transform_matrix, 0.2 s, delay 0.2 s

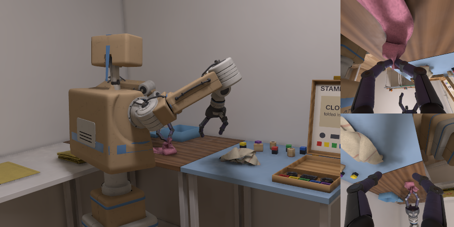R 406 -167 157, 11 41 -91, -96 26 0, 70, tips 0 -43 146, 0 43 147. L 383 148 85, -5 -56 -83, 99 -12 2, 2, tips 0 2 145, 0 -17 145. Base. Camera -652 -1417 521, 55 82 -16, 82 -56 -5
right matrix: -0.239 -0.965 0.111 0.406 -0.873 0.263 0.410 -0.167 -0.425 0.002 -0.905 0.157; gripper: 0.070; thumb: 0.000 -0.043 0.146; index: 0.000 0.043 0.147
left matrix: 0.111 0.993 -0.049 0.383 0.823 -0.120 -0.555 0.148 -0.557 0.021 -0.830 0.085; gripper: 0.002; thumb: 0.000 0.002 0.145; index: 0.000 -0.017 0.145
base: 0.000 0.000 0.000

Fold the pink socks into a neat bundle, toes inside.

right matrix: -0.239 -0.965 0.111 0.406 -0.873 0.264 0.411 -0.166 -0.425 0.002 -0.905 0.157; index: 0.000 0.042 0.147
left matrix: -0.042 0.998 0.057 0.383 0.673 0.070 -0.736 0.190 -0.738 0.007 -0.674 0.071; gripper: 0.000; thumb: 0.000 -0.007 0.141; index: 0.000 -0.004 0.141
